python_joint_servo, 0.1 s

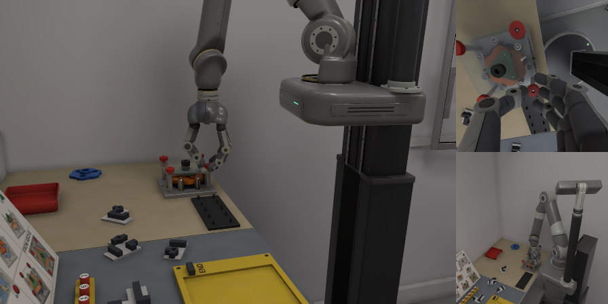R joints 33 30 15 143 -46 12 -152, 356 -98 97, 0 0 -100, -99 16 0, 19, tips 0 -19 175, 30 12 176, 0 23 179, -30 12 176. Torso joints 873. Base. Camera 500 1081 467, -16 -95 -28, -99 16 2
arm.servo_j([0.571, 0.520, 0.254, 2.504, -0.798, 0.211, -2.650])
arm.gripper.move(0.019)
arm.move_thumb(0.000, -0.019, 0.175)
arm.move_index(0.030, 0.012, 0.176)
arm.move_middle(0.000, 0.023, 0.179)
arm.move_ring(-0.030, 0.012, 0.176)
torso.move(0.873)
base.move(0.000, 0.000, 0.000)

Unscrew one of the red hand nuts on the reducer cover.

arm.servo_j([0.563, 0.518, 0.243, 2.506, -0.776, 0.205, -2.610])
arm.move_thumb(0.000, -0.020, 0.175)
arm.move_index(0.030, 0.014, 0.176)
arm.move_middle(0.000, 0.024, 0.179)
arm.move_ring(-0.030, 0.013, 0.176)
